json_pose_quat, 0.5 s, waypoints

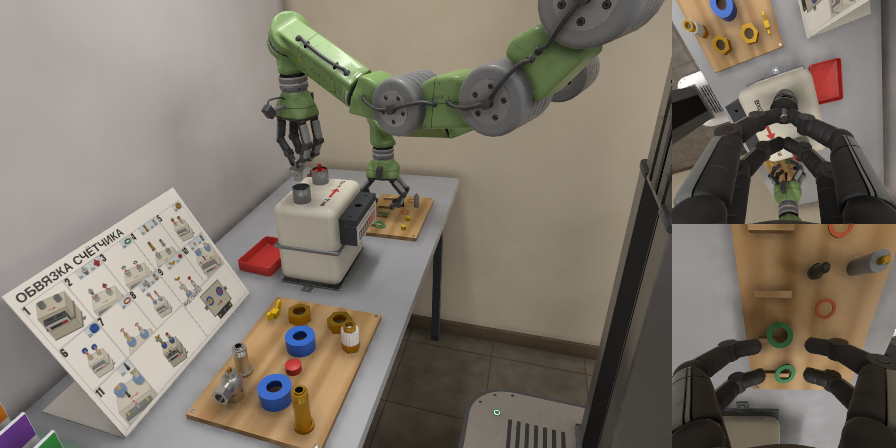R 515 -334 749, 0 4 -100, -100 -4 0, 42, tips 18 -29 131, 18 29 131, -18 29 131, -18 -29 131. L 607 -23 1007, 0 0 -100, 94 -34 -1, 3, tips 18 9 146, 18 -10 146, -18 -5 145, -18 5 145. Base. Camera 147 891 1370, 35 -81 -46, -93 -36 -7
{"right": {"position": [0.515, -0.334, 0.749], "rotation": [0.014, -0.723, 0.691, 0.014], "gripper": 0.042, "thumb": [0.018, -0.029, 0.131], "index": [0.018, 0.029, 0.131], "middle": [-0.018, 0.029, 0.131], "ring": [-0.018, -0.029, 0.131]}, "left": {"position": [0.607, -0.023, 1.007], "rotation": [0.003, -0.818, -0.575, 0.001], "gripper": 0.003, "thumb": [0.018, 0.009, 0.146], "index": [0.018, -0.010, 0.146], "middle": [-0.018, -0.005, 0.145], "ring": [-0.018, 0.005, 0.145]}, "base": [0.000, 0.000, 0.000]}

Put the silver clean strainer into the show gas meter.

{"right": {"position": [0.515, -0.333, 0.750], "thumb": [0.018, -0.030, 0.131]}, "left": {"position": [0.607, -0.031, 0.987], "rotation": [-0.001, -0.818, -0.575, 0.001], "gripper": 0.000, "thumb": [0.018, -0.005, 0.139], "index": [0.018, 0.012, 0.135], "middle": [-0.018, 0.013, 0.135], "ring": [-0.018, -0.012, 0.136]}}
